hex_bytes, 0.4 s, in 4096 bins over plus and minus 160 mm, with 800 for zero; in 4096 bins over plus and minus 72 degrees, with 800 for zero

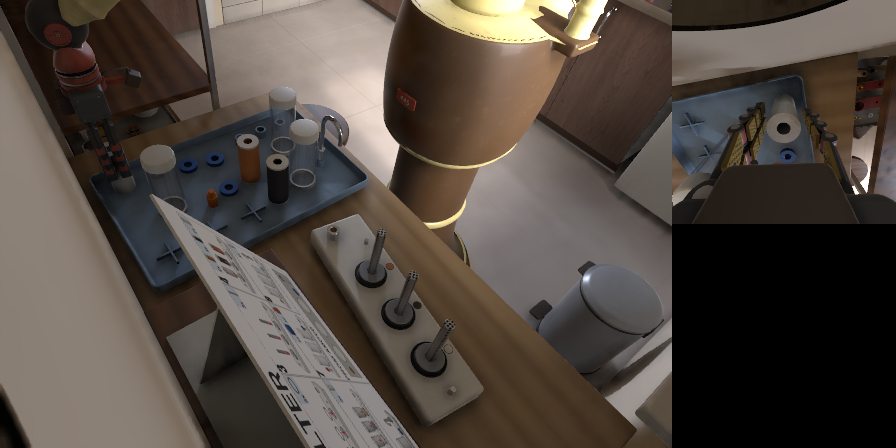R -392 638 666, 0 100 -1, -48 1 88, 60. Base. Camera 720, 6 77 64, 100 -8 0

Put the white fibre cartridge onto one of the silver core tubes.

8017FE8047FA7FC800BCD800800800
